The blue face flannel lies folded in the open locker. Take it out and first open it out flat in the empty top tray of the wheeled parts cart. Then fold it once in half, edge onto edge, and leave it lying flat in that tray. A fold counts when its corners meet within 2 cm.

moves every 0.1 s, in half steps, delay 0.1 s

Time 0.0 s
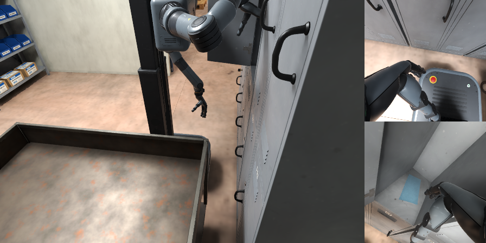C537 R573575515500600500598500483096t517487622i529606624m506607625r482607621e515550439 L516746602458569442429435474096t517513622i529394623m506393625r482393621e471622625

hold
R498506504506502501500
R495514510512504504500
R491524520521508508500
R487532524530512510500
R487536524533514512500
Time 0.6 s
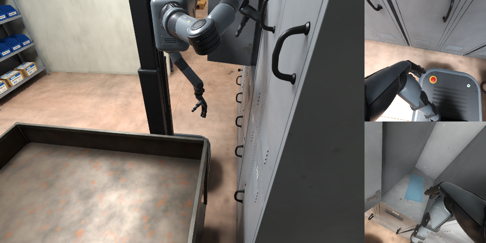C537 R572579519496599512597506479096t517487622i529606623m506607625r482607621e514552439 L516746602458569442429435474096t517513622i529394623m506393625r482393621e471622625

R489536523533514512500
R486536523533514512500
R488534522533516512500
R488532519533516515500
R489532516532516513500
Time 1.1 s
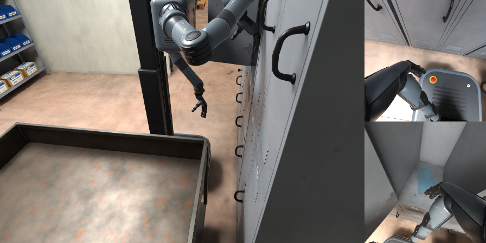C537 R567589526488588546591529470096t517487622i529606623m506607625r482607621e507562436 L516746602458569442429435474096t517513622i529394623m506393625r482393621e471622625

R489530516532516513500
R489528516532518513500
R489528513530518514500
R491526512530518514500
R491524512532518513500
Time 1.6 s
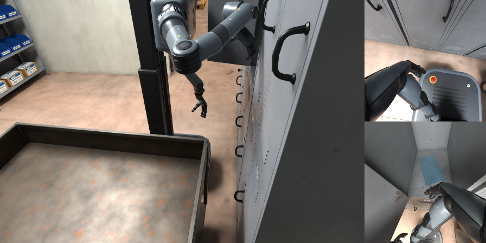C537 R565596531486571569582547467096t517487622i529606623m506607625r482607621e499567435 L516746602458569442429435474096t517513622i529394623m506393625r482393621e471622625

R491524512532518513500
R492522510530518514500
R492520510530518514500
R492518510528520516500e463530504
R493516507528520516500
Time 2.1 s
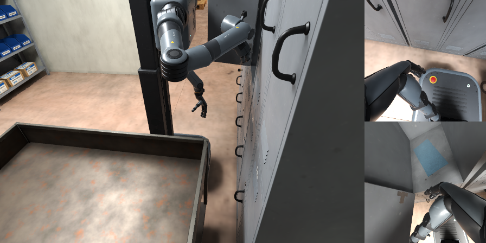C537 R563601535492547588568567471096t517487622i529606623m506607625r482607621e489573435 L516746602458569442429435474096t517513622i529394623m506393625r482393621e471622625

R494516506530520514500
R494514506530520514500
R496514505528520516500
R496512505528520516500
R498510504528520516500
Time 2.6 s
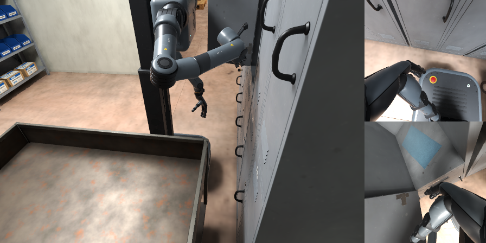C537 R562603536505520598552583480096t517487622i529606623m506607625r482607621e479581438 L516746602458569442429435474096t517513622i529394623m506393625r482393621e471622625

R498508501529520517500
R502508499529520517500
R504508500528520516500
R504508500528520516500
R506506499528520516500
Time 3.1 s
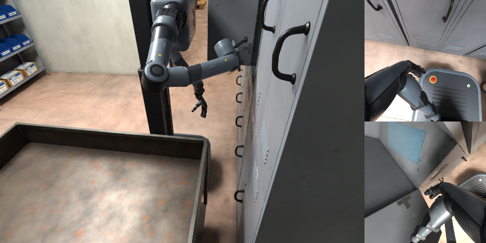C537 R563605536522495597536593496096t517487622i529606623m506607625r482607621e470587442 L516746602458569442429435474096t517513622i529394623m506393625r482393621e471622625

R508504498528520516500
R510504496528520516500
R511504495528520518500
R513504494528520518500
R513504494528520516500
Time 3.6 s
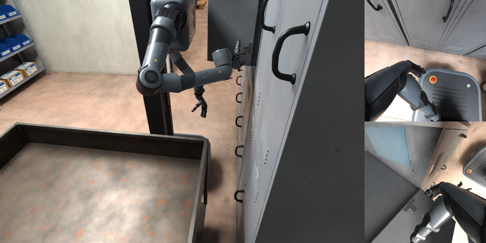C537 R566605535542476587522596516096t517487622i529606623m506607625r482607621e463594447 L516746602458569442429435474096t517513622i529394623m506393625r482393621e471622625

R515504493528520516500
R515504493527520517500
R515504493528520518500
R516504492529520517500
R519504493528520516500
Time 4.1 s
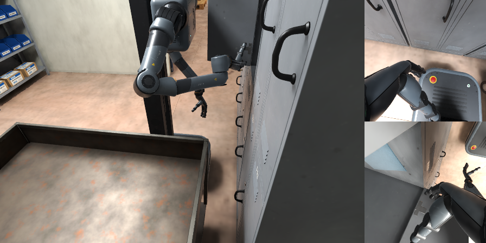C537 R571606532562463569512592538096t517487622i529606623m506607625r482607621e458600453 L516746602458569442429435474096t517513622i529394623m506393625r482393621e471622625

R519504493527520517500
R519504493529520517500
R520504490529518517500
R521504492529518517500
R521504492529520517500
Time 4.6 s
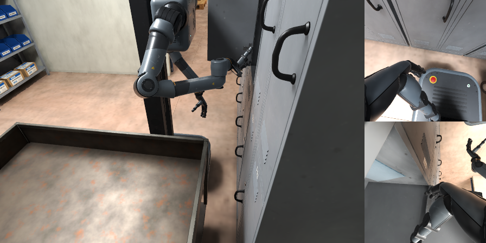C537 R577607529579459546507580560096t517487622i529606623m506607625r482607621e456606459 L516746602458569442429435474096t517513622i529394623m506393625r482393621e471622625

R521504492528520518500
R521506492528518518500
R524506493528518516500
R524506493528518516500
R523506491529518517500
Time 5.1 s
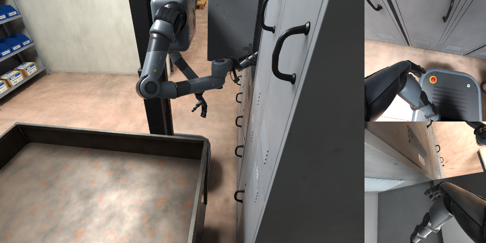C537 R584609526592464518508560580096t517487622i529606623m506607625r482607621e458610464 L516746602458569442429435474096t517513622i529394623m506393625r482393621e471622625

R523506491531518516500
R523506491531520516500
R524506493529518517500
R524508493528518516500
R524508493530518514500
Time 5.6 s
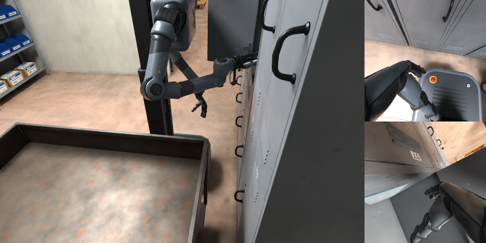C537 R590611523597476495514539591096t517487622i529606623m506607625r482607621e462613465 L516746602458569442429435474096t517513622i529394623m506393625r482393621e471622625

R524508493531518516500
R522508494529518517500
R524506493529518517500
R524506493529518517500
R522506494528518516500
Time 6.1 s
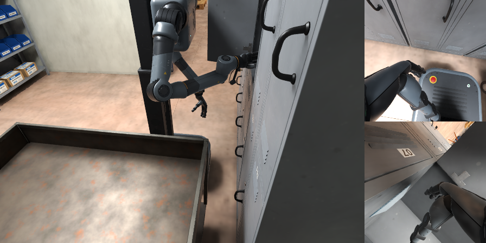C537 R597613520597496474526515595096t517487622i529606623m506607625r482607621e469615465 L516746602458569442429435474096t517513622i529394623m506393625r482393621e471622625

R517504497522514512500
hold
hold
hold
hold
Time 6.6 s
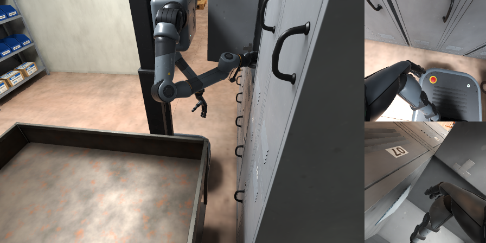C537 R600615519594506467533505594096t517487622i529606623m506607625r482607621e473616466 L516746602458569442429435474096t517513622i529394623m506393625r482393621e471622625

R511502498513506506500
R522504494524514513500
R526504493529518517500
R523504495529518517500
R524502497528518518500
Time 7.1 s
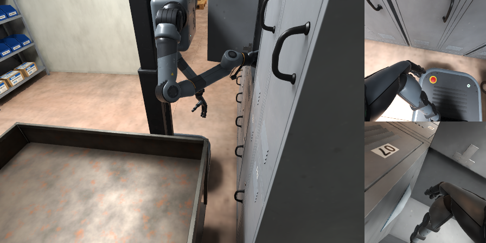C537 R604616518589522460542493590096t517487622i529606623m506607625r482607621e477618468 L516746602458569442429435474096t517513622i529394623m506393625r482393621e471622625

R524502497529518520500
R522502498529518520500
R522502498528518518500
R522500498526518519500
R522500498526518519500
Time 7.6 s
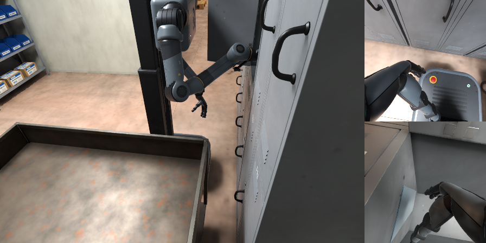C537 R610618517576548456559479578096t517487622i529606623m506607625r482607621e487621473 L516746602458569442429435474096t517513622i529394623m506393625r482393621e471622625

R522500498527518521500
R521500499527518521500
R521498499527518521500
R521500499527518521500
R518500498526518519500
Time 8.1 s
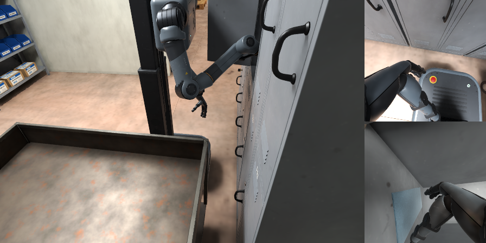C537 R615619517556572459575475561096t517487622i529606623m506607625r482607621e498623481 L516746602458569442429435474096t517513622i529394623m506393625r482393621e471622625

R518500498526518519500
R518502498525518522500
R516502500525518522500
R515502502525518522500e540488511
R514504501525518522500e539484502
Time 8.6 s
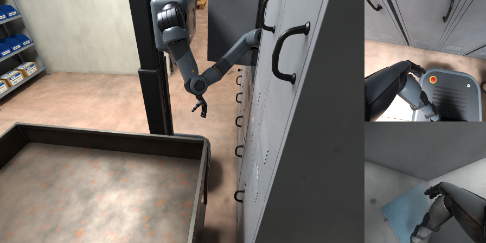C537 R619620517534590472589479541096t517487622i529606623m506607625r482607621e508623489 L516746602458569442429435474096t517513622i529394623m506393625r482393621e471622625

R515504498524520520500e536484501
R514506501527518521500e536482494
R513506499527518521500e534484498
R511508498524518520500e529484498
R509512499520516518500e523486491
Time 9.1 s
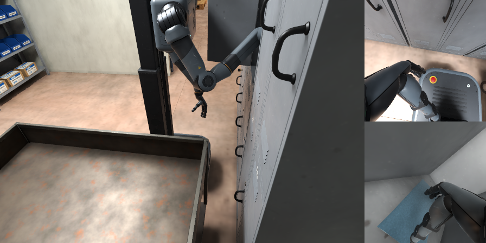C537 R622622518511599491597491521096t517487622i529606623m506607625r482607621e518618489 L516746602458569442429435474096t517513622i529394623m506393625r482393621e471622625

R507518500517512516500e515490493
R504522500510506508500
R502522499
hold
R498504501
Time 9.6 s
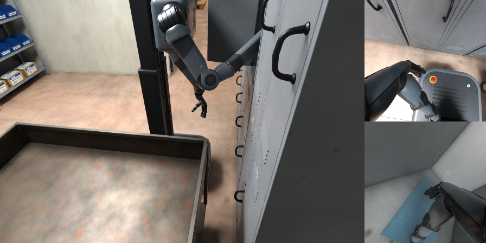C537 R623627518501600501599499514096t517487622i529606623m506607625r482607621e521617488 L516746602458569442429435474096t517513622i529394623m506393625r482393621e471622625

hold
R500500500
hold
R500504500
R500508500
R499510498
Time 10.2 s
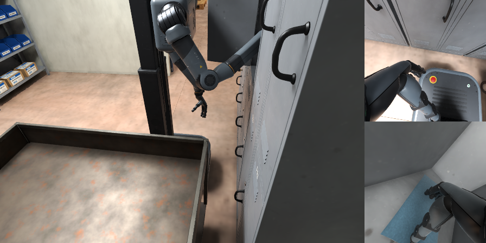C537 R623628518502600500599498514096t517487622i529606623m506607625r482607621e521617489 L516746602458569442429435474096t517513622i529394623m506393625r482393621e471622625

R499508498
R500510500
R500510500
R500510500
R500500500
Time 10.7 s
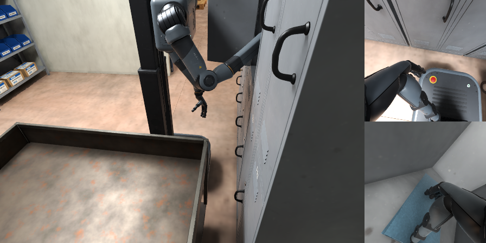C537 R623630518502600500599498514096t517487622i529606623m506607625r482607621e520617488 L516746602458569442429435474096t517513622i529394623m506393625r482393621e471622625

hold
hold
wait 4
R500504500
R500506500
R500508500
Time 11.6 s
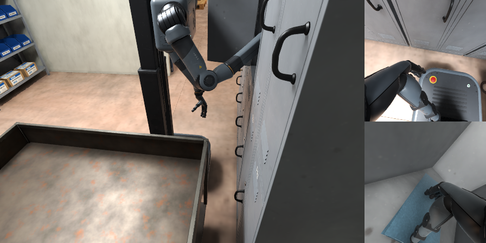C537 R623630518502600500599498514096t517487622i529606623m506607625r482607621e520617489 L516746602458569442429435474096t517513622i529394623m506393625r482393621e471622625

R500510500t500503501i500498501m500497500r500497500
Rt500505501i500496501m500495500r500495500
Rt500508502i499493501m500492500r501493500
Rt500511502i499493501m500494501
Rt501512502i499492501m500492501r501494500
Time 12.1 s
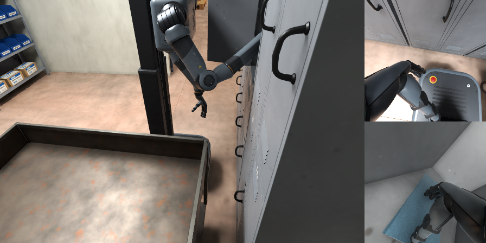C537 R623630518502600500599498514095t516489622i528600625m506602624r483600621e520617489 L516746602458569442429435474096t517513622i529394623m506393625r482393621e471622625

Rm500489500
Rt501511501i499493500m500488500r501493500
Rt501514501i499490500m500488500r501490500
R501510497t500511501i499490500m500489500r501488500
Rt500500501i499489499m500489500r501488500
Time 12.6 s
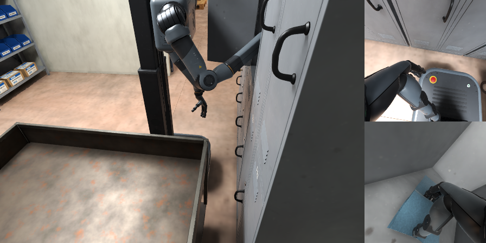C537 R623630518502600500599498514073t516499623i527589625m506588624r484589621e520617489 L516746602458569442429435474096t517513622i529394623m506393625r482393621e471622625

R502510499i499489499m500494500r500495500
Ri499488500m500495500r500495500
R499510498i499494500m500493500r501493500
Rt501498499i499492500m500488500r501488500
Ri499493500m500488500r501488500
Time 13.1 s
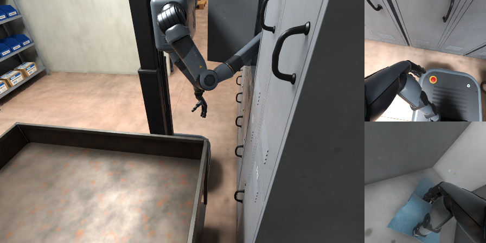C537 R623630518501600500599499514060t516499624i526575625m506576625r485577621e520617489 L516746603458569442429435474096t517513622i529394623m506393625r482393621e471622625

Rt501498500i499489500m500488500r501488500
R499508498t501509501i500497500m500499500r500495500
Rt501526500i499490497m500497498r500497500
R499510498t502541496i499485495m500494497
Rt503540493i499483494m500491496r500498500
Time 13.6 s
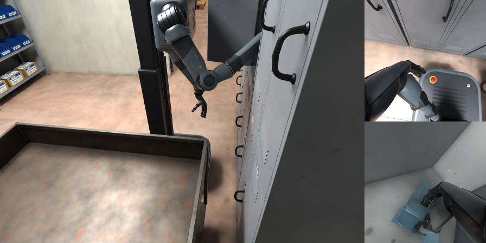C537 R622629518501600500599499514038t516509624i525563623m506565624r486565621e520617489 L516746602458569442429435474096t517513622i529394623m506393625r482393621e471622625

Rt503534489i498482494m500485496r501493500
Rt502523491i499483495m500486498r501488500
Ri499483496m500488499r501487499
R497506499t503519493i499483495m500488498r501489499
Rt503518494i499484495
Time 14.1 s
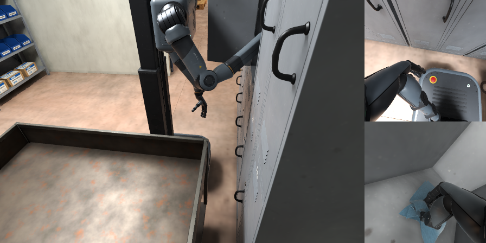C537 R623630518502600500599498514001t517533621i524550622m506551623r487554622e520617489 L516746602458569442429435474096t517513622i529394623m506393625r482393621e471622625

Rt502514496i499486496m500490498
Rt501508498i499489497m500493499
Rt501506499i499492497m500495499
Rt501507499i499493498
R497510499
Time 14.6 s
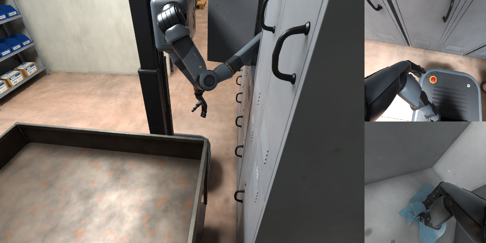C537 R623629518502600500599498514002t516528623i523547624m506547624r487549621e520617489 L516746602458569442429435474096t517513622i529394623m506393625r482393621e471622625

R497508499
R499508498
hold
R499506498
hold
Rt502508499
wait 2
R499496498t502508498
R499484498
R498468501
R494454501500502500500
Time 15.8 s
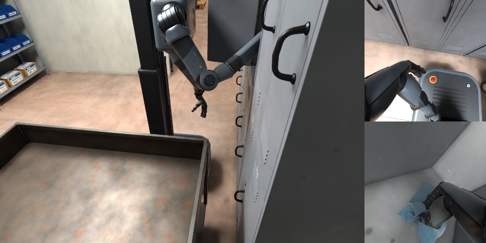C537 R623627518502600500599498514003t516528623i523547624m506547624r487549621e521617488 L516746602458569442429435474096t517513622i529394623m506393625r482393621e471622625

R480440503500504500500
R469434503499506503500
R463432501499508503500
R463434501499508503500
R469446503499506503500
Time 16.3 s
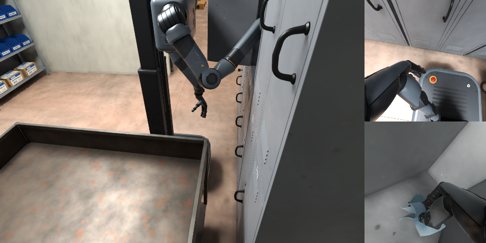C537 R617613518501600500600499509003t516528623i523547624m506547624r487548621e523615489 L516746602458569442429435474096t517513622i529394623m506393625r482393621e471622625

R479462504499504503500
R489480502
hold
hold
hold
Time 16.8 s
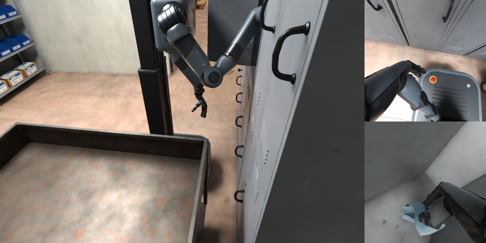C537 R612604519500600500600500506003t516528623i523547624m506547624r487548621e525614490 L516746602458569442429435474096t517513622i529394623m506393625r482393621e471622625

hold
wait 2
R480504513503494501500 L502494499
R459510525503488501500 L503488501e491494512
R438516536504480502500e462516476 L504480500e487492517
R421522544507472503500e449518470 L503476501e484490517
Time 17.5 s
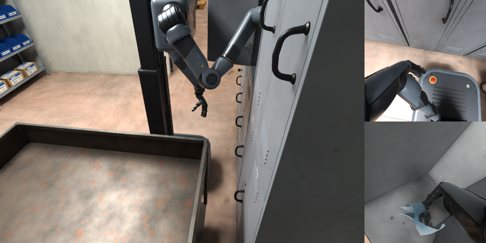C537 R606606522499600501599501512002t516528623i523547624m506547624r487548621e523616490 L517745603458569442429435474096t517513622i529394623m506393625r482393621e470621626

R414528539510468505500 L506474499e486490516
R412532533512468509500 L506476499e487490517
R417536525513468511500 L506476499e487490517
R421538520515466512500 L506474499e489490516
R428538513516468514500 L506474499e490488518
